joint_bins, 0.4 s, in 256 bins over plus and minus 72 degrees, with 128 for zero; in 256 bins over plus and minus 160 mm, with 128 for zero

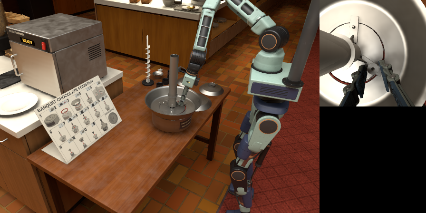R joints 26 55 39 129 70 -32 -78, 436 63 140, 22 1 -98, 5 -100 0, 31. Torso joints 454. Base. Camera 151 1313 923, 27 -80 -54, -95 -33 1

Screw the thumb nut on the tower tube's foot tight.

125 122 115 126 127 151 80 57 129 128 128 128
